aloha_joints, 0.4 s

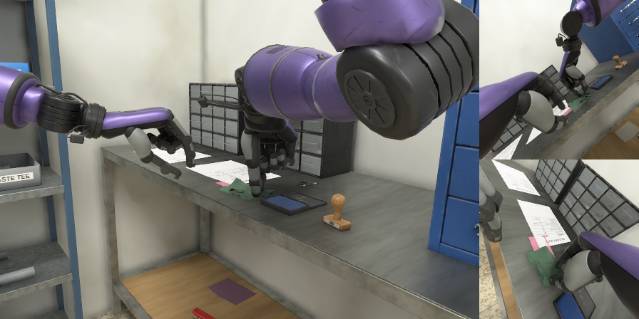R joints 1 36 -21 107 10 -63 42, 653 -445 907, 0 1 -100, 98 -17 0, 8, tips 27 59 217, 27 111 219, 11 76 128, -17 71 114, -37 68 103. L joints 47 16 -96 86 -43 -21 96, 630 -229 965, 32 -50 -81, -43 69 -59, 7, tips 26 -57 218, 35 -104 219, 3 -77 130, -17 -71 116, -37 -68 104. Torso joints 792. Camera -349 -502 1207, 97 11 -22, 11 -99 1
[0.814, 0.277, -1.679, 1.504, -0.753, -0.369, 1.683, 0.04, 0.026, -0.057, 0.218, 0.035, -0.104, 0.219, 0.003, -0.077, 0.130, -0.017, -0.071, 0.116, -0.037, -0.068, 0.104, 0.017, 0.628, -0.367, 1.868, 0.171, -1.097, 0.738, 0.05, 0.027, 0.059, 0.217, 0.027, 0.111, 0.219, 0.011, 0.076, 0.128, -0.017, 0.071, 0.114, -0.037, 0.068, 0.103, 0.792]

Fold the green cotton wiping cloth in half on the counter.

[0.815, 0.277, -1.680, 1.504, -0.751, -0.369, 1.683, 0.05, 0.026, -0.057, 0.218, 0.035, -0.107, 0.220, 0.002, -0.077, 0.130, -0.017, -0.071, 0.116, -0.037, -0.069, 0.104, 0.041, 0.616, -0.338, 1.811, 0.156, -1.093, 0.759, 0.05, 0.026, 0.059, 0.218, 0.027, 0.111, 0.219, 0.011, 0.076, 0.128, -0.017, 0.071, 0.113, -0.037, 0.069, 0.102, 0.792]
